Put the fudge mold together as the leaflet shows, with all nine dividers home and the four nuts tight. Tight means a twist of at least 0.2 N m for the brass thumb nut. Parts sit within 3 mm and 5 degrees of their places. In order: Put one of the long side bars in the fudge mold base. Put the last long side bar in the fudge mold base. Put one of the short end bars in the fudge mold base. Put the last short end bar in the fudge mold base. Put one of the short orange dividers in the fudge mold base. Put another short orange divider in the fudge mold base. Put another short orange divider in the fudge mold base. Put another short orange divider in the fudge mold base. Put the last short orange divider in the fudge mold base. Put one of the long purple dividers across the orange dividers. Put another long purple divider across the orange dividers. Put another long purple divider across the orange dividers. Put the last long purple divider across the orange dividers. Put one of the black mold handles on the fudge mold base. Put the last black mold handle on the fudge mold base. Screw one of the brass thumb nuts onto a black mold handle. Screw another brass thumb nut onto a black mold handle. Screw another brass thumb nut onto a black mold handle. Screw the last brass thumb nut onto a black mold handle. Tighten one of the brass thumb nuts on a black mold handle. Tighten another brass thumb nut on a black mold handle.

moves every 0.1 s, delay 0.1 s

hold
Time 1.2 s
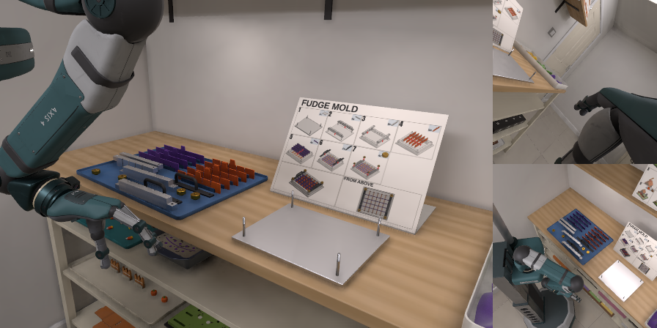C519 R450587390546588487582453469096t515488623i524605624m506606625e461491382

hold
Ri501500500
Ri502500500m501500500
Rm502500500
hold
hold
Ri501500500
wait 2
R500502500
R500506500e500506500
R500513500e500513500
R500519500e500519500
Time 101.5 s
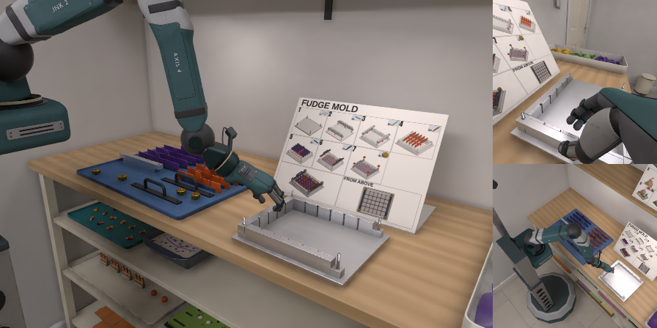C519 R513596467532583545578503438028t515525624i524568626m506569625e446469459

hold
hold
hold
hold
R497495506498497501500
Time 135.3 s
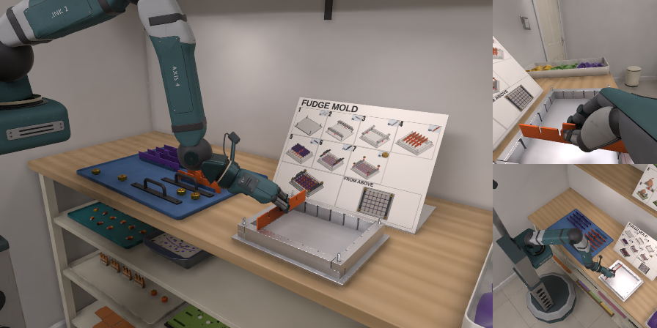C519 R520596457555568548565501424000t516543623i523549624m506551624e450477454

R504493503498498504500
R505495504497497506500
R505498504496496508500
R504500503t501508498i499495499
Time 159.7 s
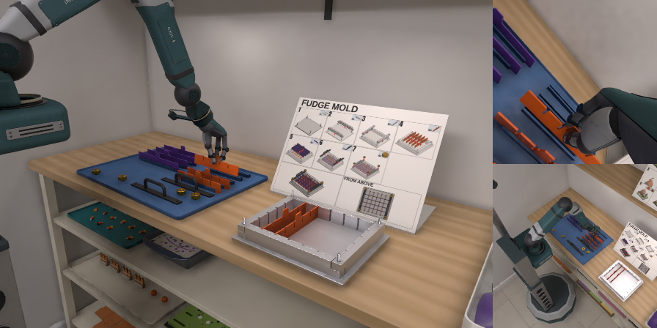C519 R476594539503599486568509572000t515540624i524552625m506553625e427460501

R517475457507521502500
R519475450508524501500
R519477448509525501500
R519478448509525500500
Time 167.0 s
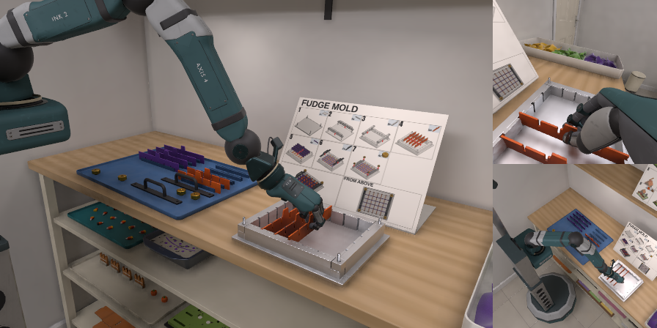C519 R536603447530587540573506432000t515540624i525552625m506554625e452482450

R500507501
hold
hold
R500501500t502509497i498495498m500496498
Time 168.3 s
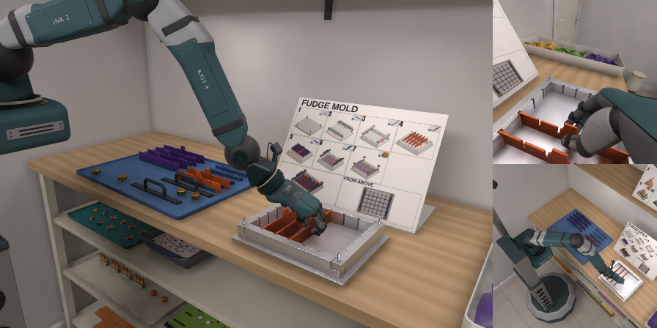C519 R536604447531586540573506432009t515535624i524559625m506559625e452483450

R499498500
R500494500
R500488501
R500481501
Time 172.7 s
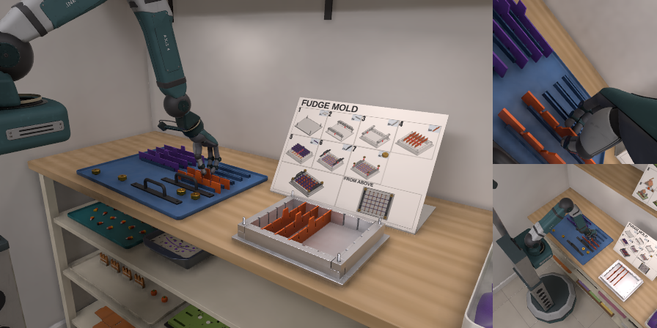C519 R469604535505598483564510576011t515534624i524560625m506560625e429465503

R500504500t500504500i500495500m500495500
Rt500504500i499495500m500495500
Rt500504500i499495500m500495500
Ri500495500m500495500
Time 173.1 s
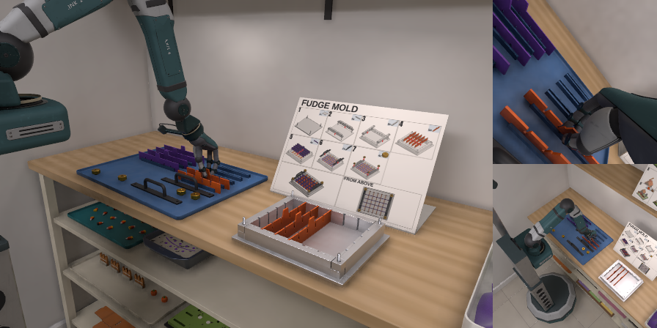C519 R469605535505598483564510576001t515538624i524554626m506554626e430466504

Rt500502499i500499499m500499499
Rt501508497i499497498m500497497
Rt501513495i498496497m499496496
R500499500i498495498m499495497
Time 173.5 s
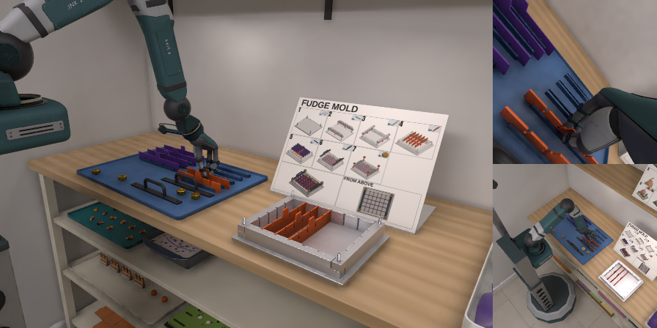C519 R469605535505598483564510576000t515539624i524554625m507553625e430466504

R500494500i499494498m499494498
R500488499i499494498
R499482499m500494497
R500479498
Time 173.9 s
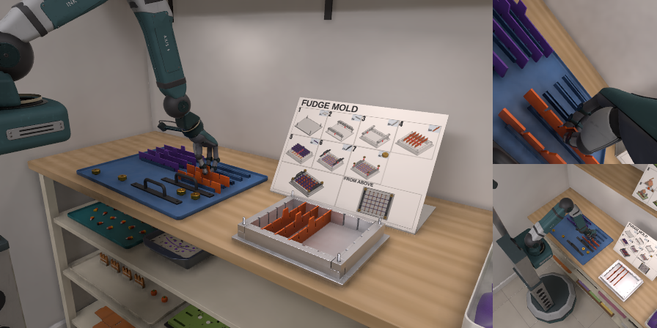C519 R469601535505598483564510576000t515540624i524553625m506553625e428462502

R505480493501504501500
R511484484503509501500
R520486469505517501500
R528486456507522501500
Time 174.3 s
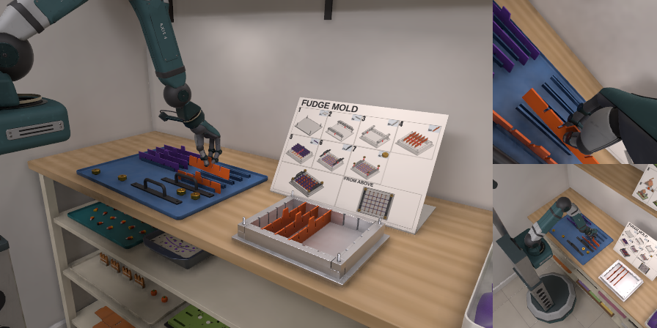C519 R473594529502599487574508567000t515540624i524553625m507553625e427457496

R531489449508525501500
R531491448508526500500
R531492448509526500500
R531492447509526500500
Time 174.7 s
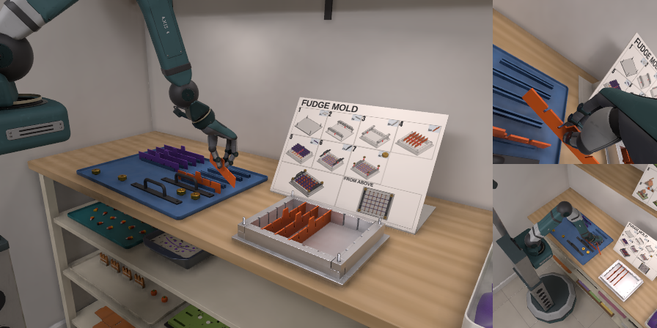C519 R485590509498600499593502536000t515540624i524553625m507553625e431454483

R530492446508525499500
R530492445508524499500
R530491446508524498500
R531490446509524497500
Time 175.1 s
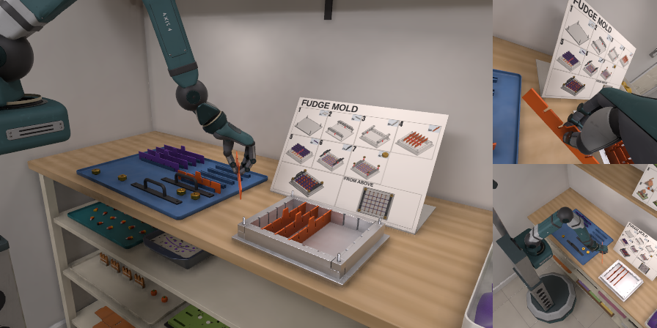C519 R498586488501599512600499502000t515540624i524553625m507553625e434454471

R531490447509523497500
R530491447509523497500
R531491447509522497500
R531491447509521496500
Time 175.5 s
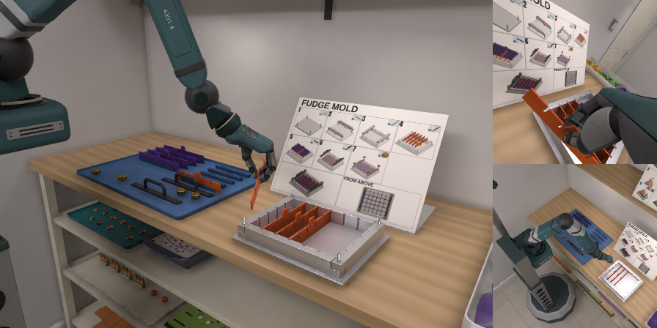C519 R511582468511596524595497469000t515540624i524553625m507553625e436455461

R530491446508520496500
R528491446508520496500
R527492448509519495500
R527493451508518495500
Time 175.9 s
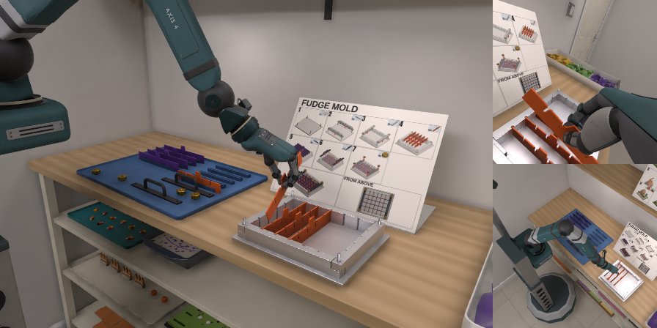C519 R523578447524592531582498443000t515540624i524553625m507553625e438458451

R525495455508516495500
R521497461507514495500
R513502473504509496500
R506506484502505498500
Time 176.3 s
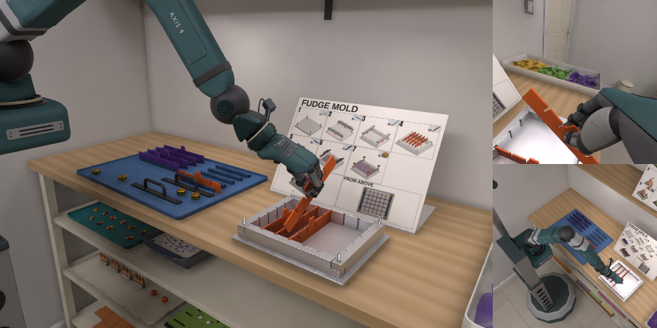C519 R533577432536587534569500428000t515540624i524553625m507553625e440462445

R502505493
hold
hold
hold
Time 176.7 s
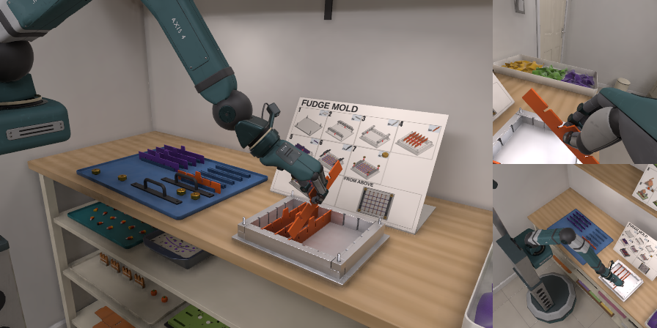C519 R533578430537586534568500427000t515540624i524553625m507553625e441464444

R498509499500501497500
R496517499500501494500
R500519502500501495500
R505517506500499497500
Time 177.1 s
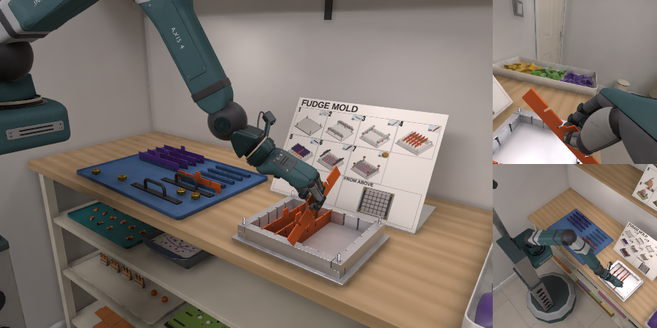C519 R533583430542584534567496426000t515540624i524553625m507553625e443468443

R509513510500498499500
R510511512500498500500
R510510512500498500500
R510511511500498499500
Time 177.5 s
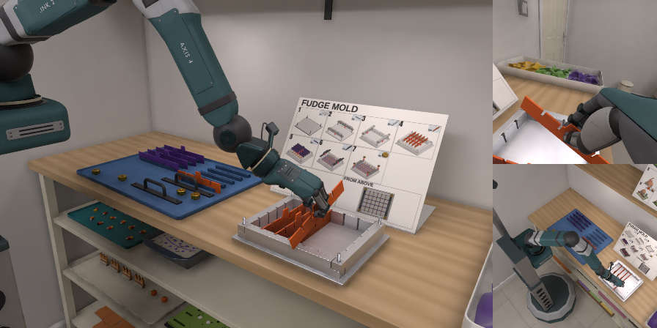C519 R537588435542584535569496428000t515541623i524552625m507552624e447473445

R509513510500498500500
R508513510500498500500
R506513509
R505513507500499500500
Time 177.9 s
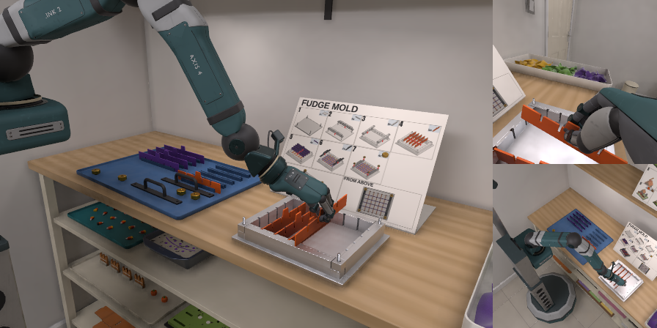C519 R540594439541584536571496430000t515543623i524552625m507551623e450479446

R503508504500499500500
hold
R501496502499498501500
R503493503497497503500
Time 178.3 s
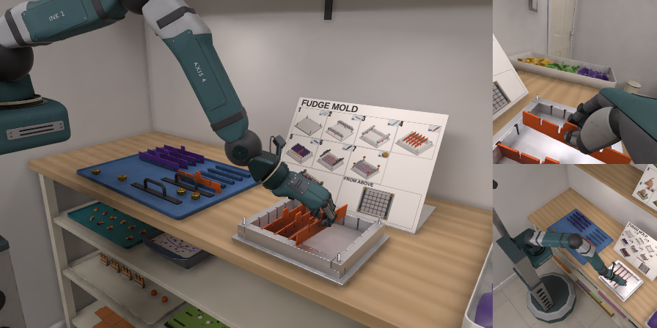C519 R541596440539585536572496431000t516541623i524553625m507552624e450480447

R506495505496495505500
R506499506496494506500
R504500505497496504500
hold
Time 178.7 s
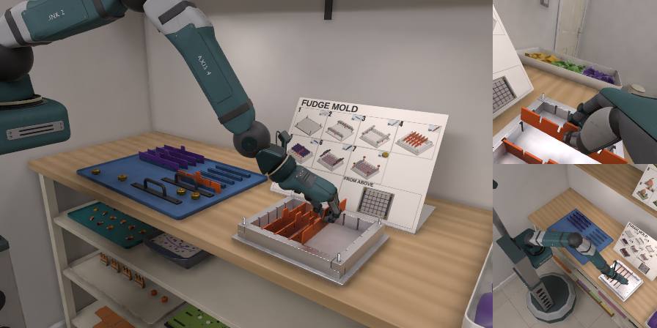C519 R543595441531589534577498436000t516540624i524553625m507553625e450480448

hold
hold
R502500500500500502500
R503500499500500504500
R503501499501500505500
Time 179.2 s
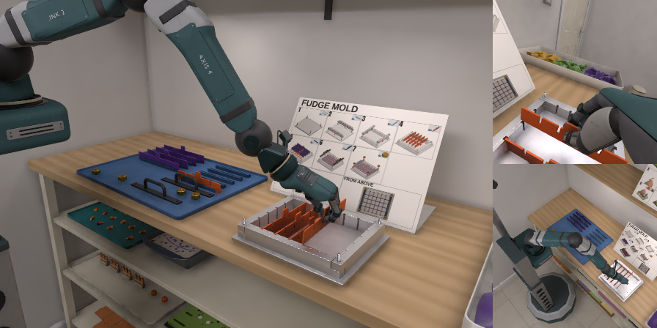C519 R543595442529589534577499437000t516540624i524553625m507553625e451480448

R502501499501500505500
hold
R500500500500500502500
hold
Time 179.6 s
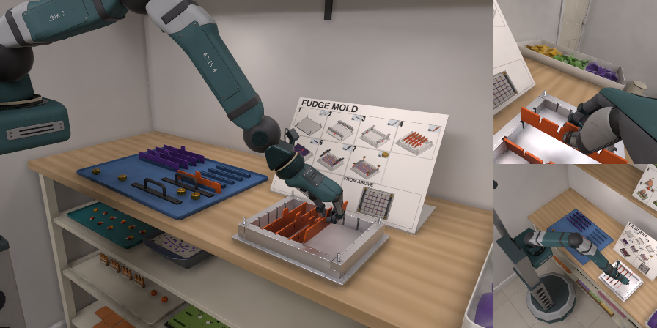C519 R544595441524591535577504437000t516540624i524553625m507553625e451480448

hold
R500503500
R500505500m499495499
R500506499
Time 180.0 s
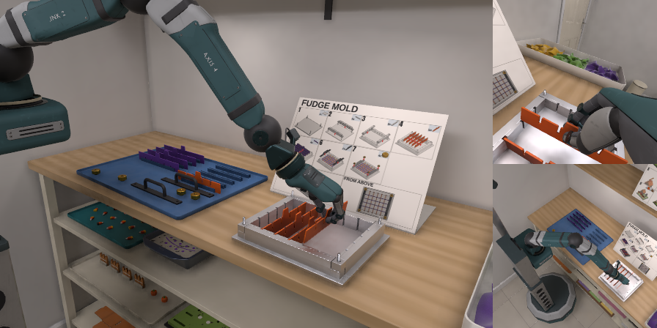C519 R544596441524591535577504437000t516540624i524553625m507553625e451481448

R500505499
R500504500
hold
hold
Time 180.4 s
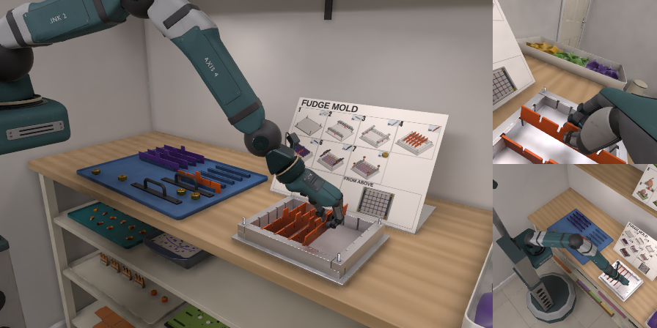C519 R544598441524591535577504437000t516540624i524553625m506553626e452483448

hold
R499501501499499501500
R498503502498498501500
R498505502498497500500
R498507502498497499500
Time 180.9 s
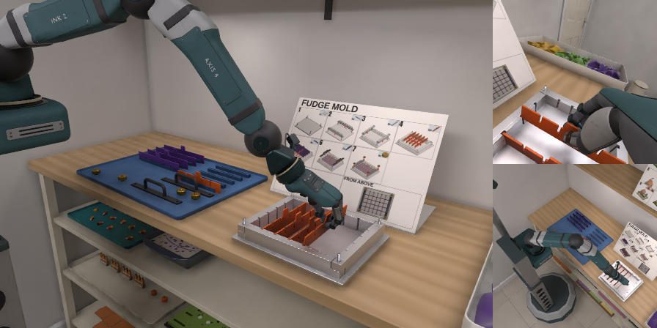C519 R543599441522591534578504438000t516540624i524553625m506553626e452483448

R498508502
R499509502499499499500
R500509501
R500507500500500500500
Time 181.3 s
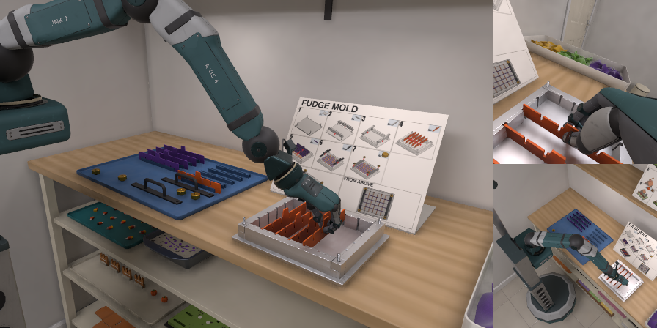C519 R543602442523592533580502440000t516540624i524553625m506553626e453486448

R499504500
hold
hold
Rt500508497i499496498m500496497
R500500501t500503499i500499499m500499499
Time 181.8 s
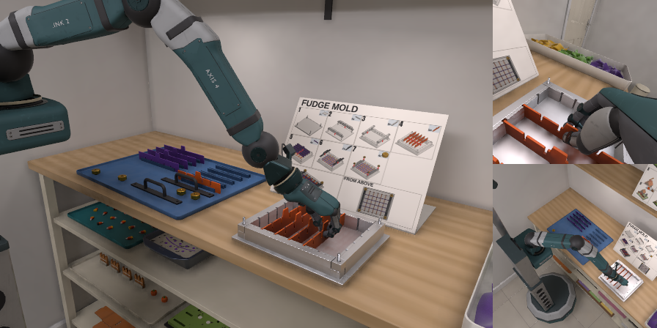C519 R543604442523592533580502440000t515539624i524554625m506554625e453486448

Rt500499500i500501500m500501500
Rt500497500i500503500m500503500
Rt500496500i500504500m500504500
hold
Rt500499500m500504500
Rt500499500
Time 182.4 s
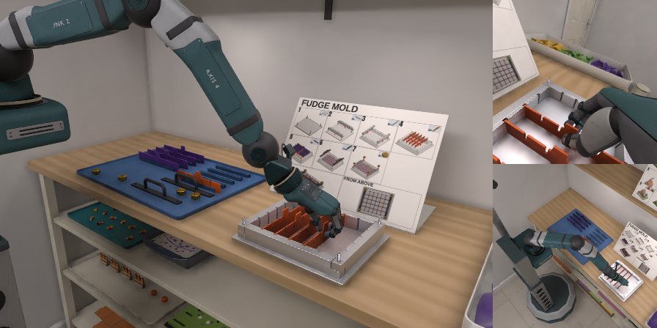C519 R543604442523592533580502440007t515536624i524558625m506557625e453487448

Ri500501501
Rt500499501
R500498500t500499501i500501500
R500494500
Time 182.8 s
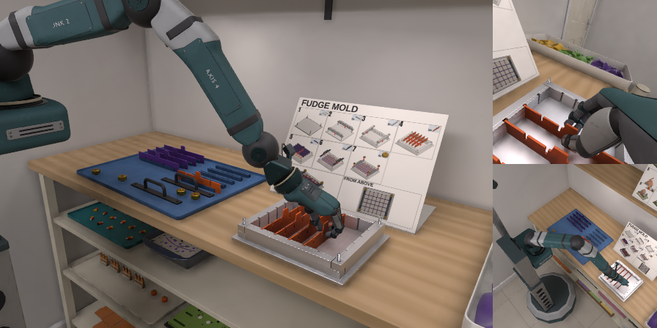C519 R543603442523592533580502440010t515535624i524559626m506560625e453486448

R501488501
R501481501
R500477500
R500483500
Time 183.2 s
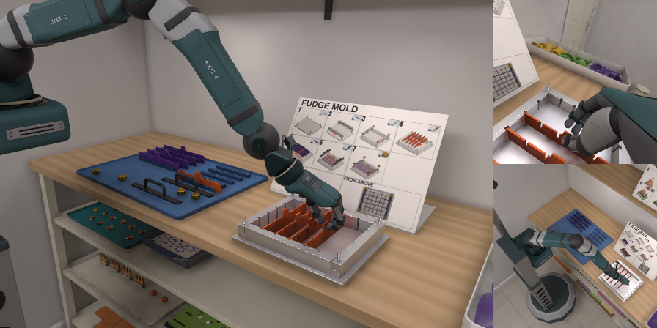C519 R543596442523592533580502440010t515534625i524560625m506560625e451481448

hold
hold
hold
R494496506499498501500
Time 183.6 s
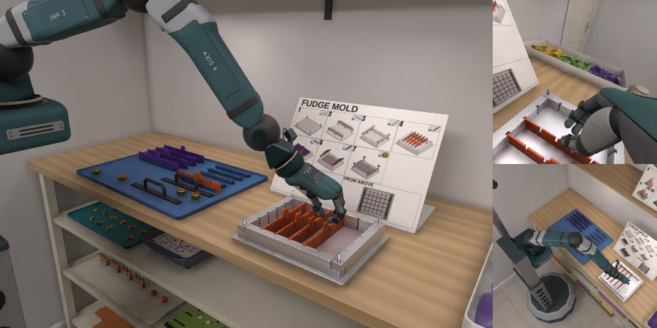C519 R543595442523592533580502440010t515534625i524560625m506560625e451480448

R486492514497495501500
R477491526495490502500
R469495535493486503500t500499500
R465498540492484504500
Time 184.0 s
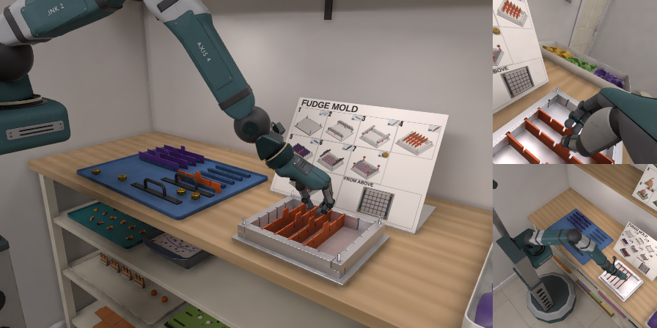C519 R534592451516594529587500451010t515534625i524560625m506560625e448472453

R463500542492483504500
R463500542492483504500
R462501542492482504500
R463501543493482503500
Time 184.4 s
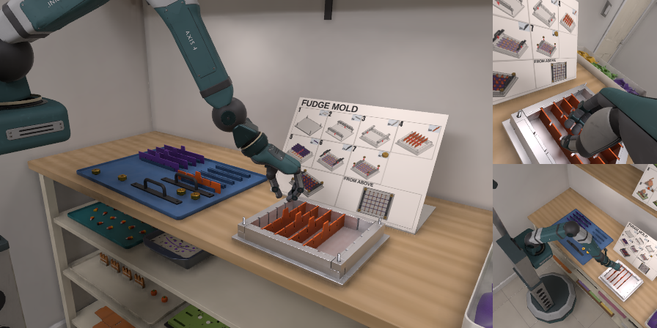C519 R518592467505598520597500474011t515534625i524560625m506560625e444465461

R464501544493481503500
R463501543492480503500
R463500543492480503500i500501500m500501500
R463500544493479502500
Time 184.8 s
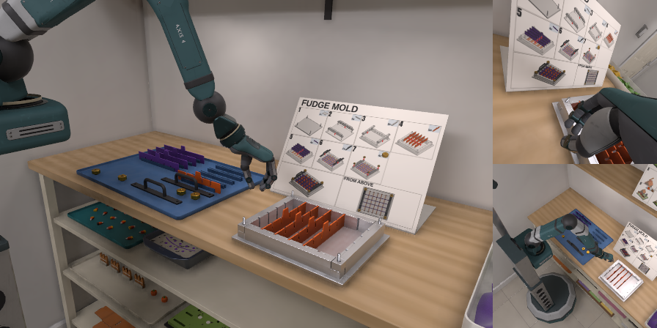C519 R503593484498600509600502502011t515534625i524560625m506560625e439460470

R463499545493479502500
R463499545493478502500
R463499545493477501500t500499500
R462499545493477501500
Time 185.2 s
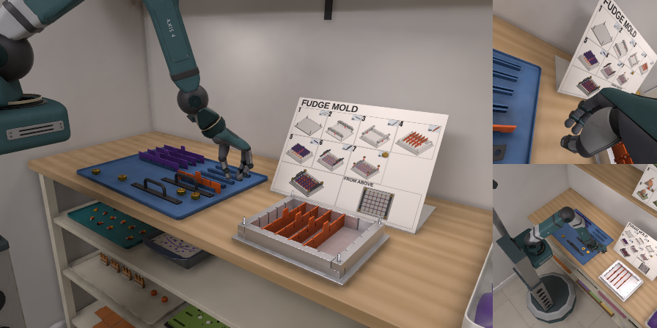C519 R487592501495600497594506533012t515533625i524561625m506561625e434456480

R463499545493477501500
R463500544493477501500
R463501542494477500500
R464502538494478500500
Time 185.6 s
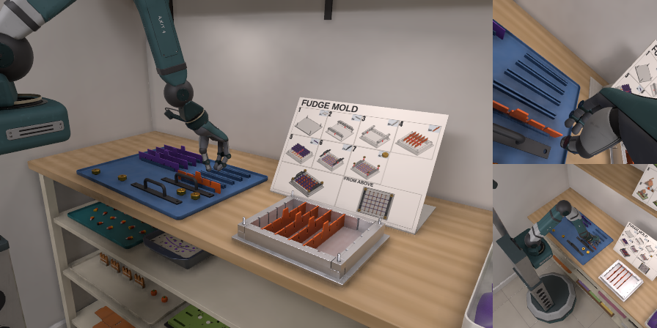C519 R472592517498599485579511561013t515533625i524561625m506561625e427454490

R468503534495481500500
R478505525497487500500
R489507514499493500500
R496505507
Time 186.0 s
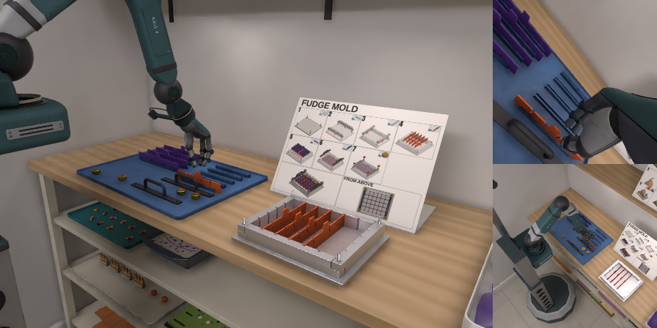C519 R463594527502598480565514575013t515533625i524561625m506561625e424454497

R498502503
R499500501500500500500
hold
R500501501
R500508502
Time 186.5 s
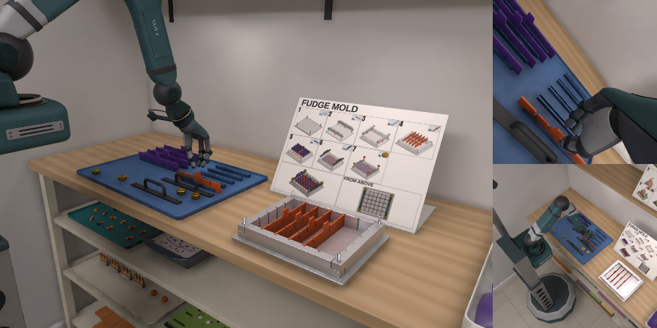C519 R463595527502598480564514575013t515533625i524561625m506561625e424455498

R500515502
R501518502500500500500
R500517501
R500516500
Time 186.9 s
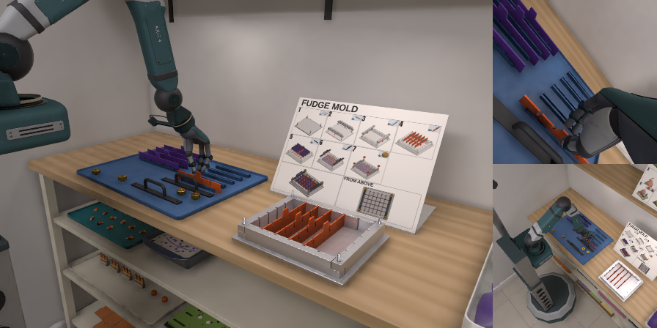C519 R463600528502598480564514575013t515533625i524561625m506561625e427460501

R500514500t500506500i500496500m500495500
R500510500
Rt500506500i500495500m500495500
Rt500506500i499495500m500494500
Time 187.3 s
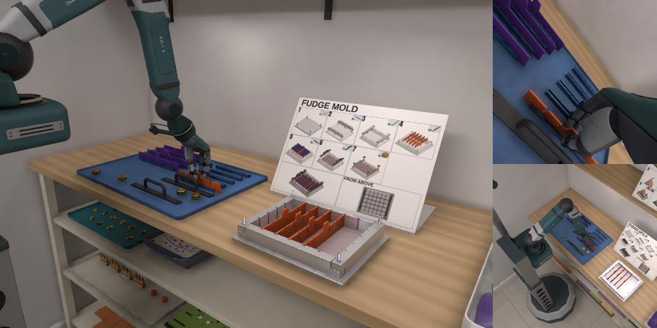C519 R463606528502598480564514575005t515537625i524557625m506557626e429464502

R500499500t500505500i500495500m500494500
Rt500502500i500495500m500497500
Rt500506498i499499499m500498498
Rt501512496i498497498m499496497
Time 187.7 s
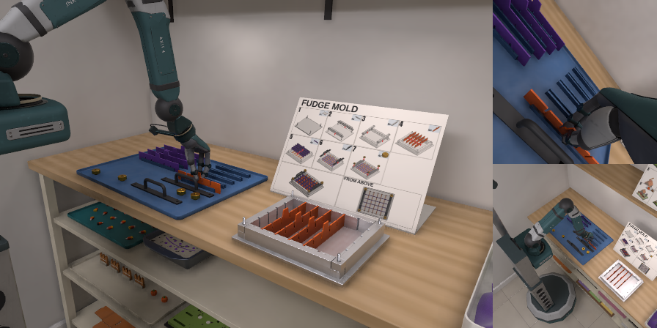C519 R463605528502598480564514575000t515538626i525554626m507553627e429464502

Rt502517493i498496497m499494496
R500499499t502515494i499494497
R500495499m499492497
R500489499t501513495i499493498m499492496
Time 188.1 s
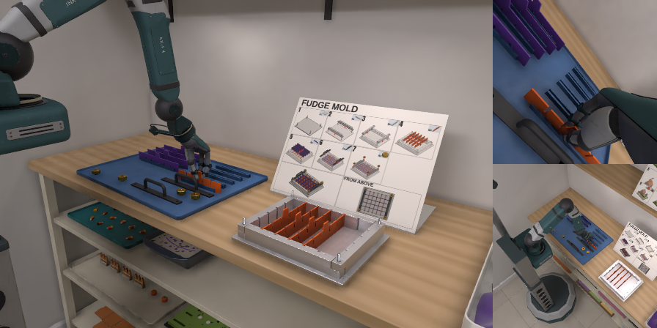C519 R463605528502598480564514575000t515541624i524554625m506554626e429463502

R500480500
R500474500
R500469500
R500468499
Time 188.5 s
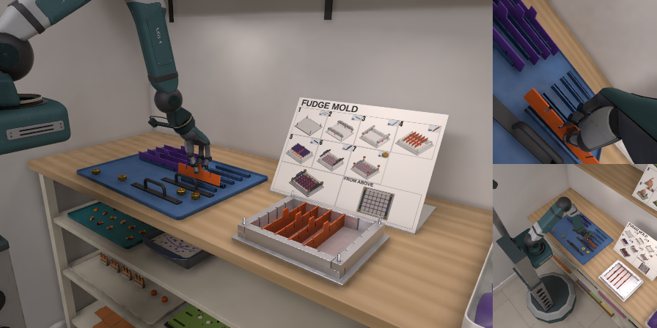C519 R463596528502598480564514575000t515541624i524554625m506554625e424455498

R500478499
hold
hold
hold
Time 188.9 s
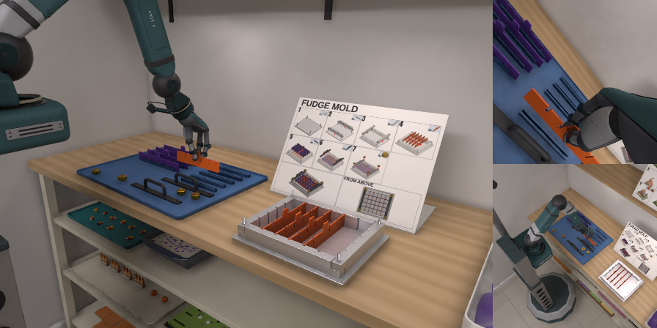C519 R463589528502598480564514575000t515541624i524554625m506554625e421451495

hold
hold
R505494494501504500500
R511489485503509500500
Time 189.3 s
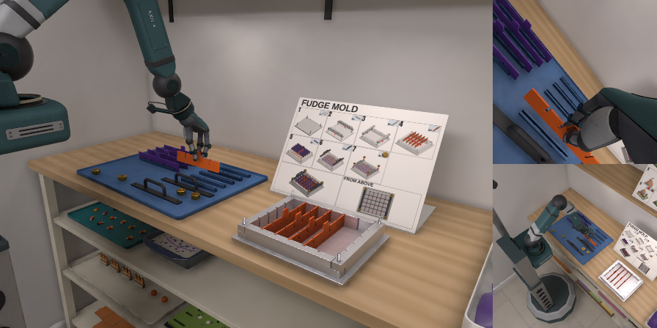C519 R463589528502598480565514575000t515541624i524554625m506554625e421450495

R521488471505516500500
R529491460506522500500
R534493454507525500500
R536494452507525499500
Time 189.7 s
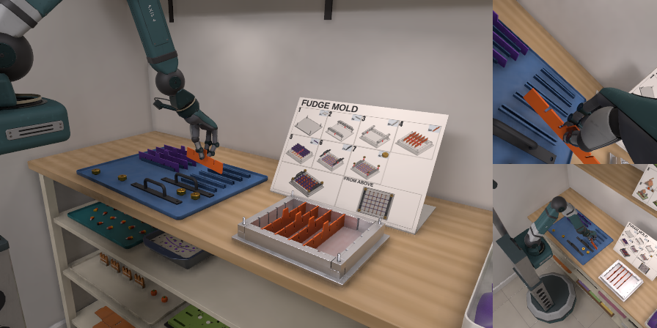C519 R472585515498599488582509557000t515541624i524554625m506554625e423448485

R535495452507525499500
R534495451508525499500
R535495452508524498500
R535494452508523497500
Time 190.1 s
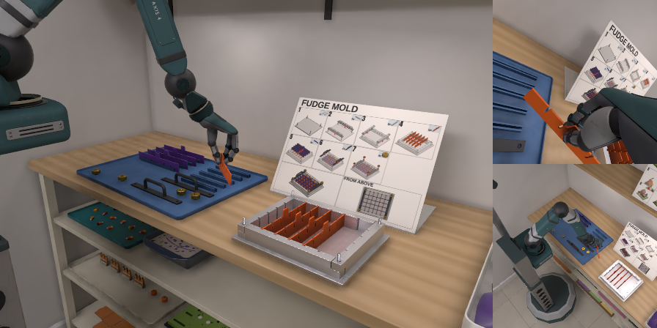C519 R486583497496600501597503525000t515541624i524554625m506554625e428448475

R534496452508522497500
R534497452508522497500
R533497452508521497500
R533496452508521496500
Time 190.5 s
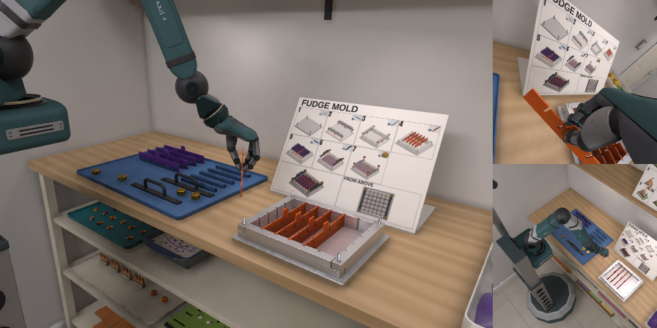C519 R500581479502599513600499493000t515541624i524554625m506554625e432451465

R533496452508520496500
R533496451508520496500
R532496451508519495500
R530496452508518495500
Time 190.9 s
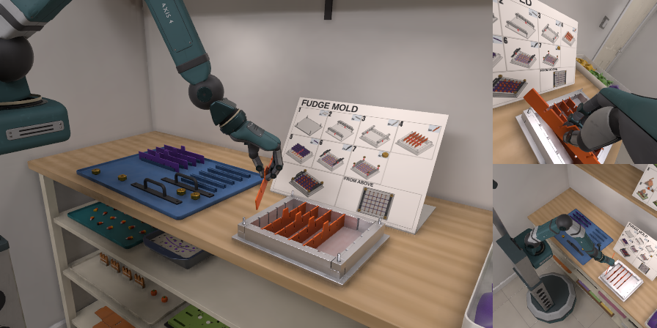C519 R515579460512597523593496464000t515541624i524554625m506554625e436455456

R530495452508518495500
R530495452508517494500
R529496454507516494500
R528497456507515494500
